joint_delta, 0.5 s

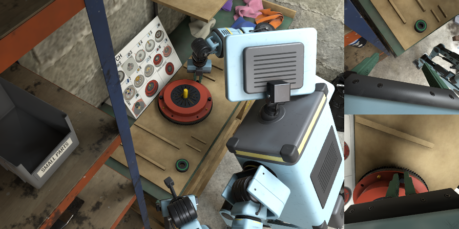R joints 133 40 -92 98 -82 93 -63, 541 -199 71, 0 0 -100, -86 -51 0, 14. L joints 149 115 -79 138 119 -93 -16, 289 398 154, 33 -35 -88, -72 -70 0, 110. Torso joints 302. Base. Camera 89 724 1237, 31 -48 -82, -84 -55 0

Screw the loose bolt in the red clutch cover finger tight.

R518502481508511489725486 L501500502499502498500500 T499
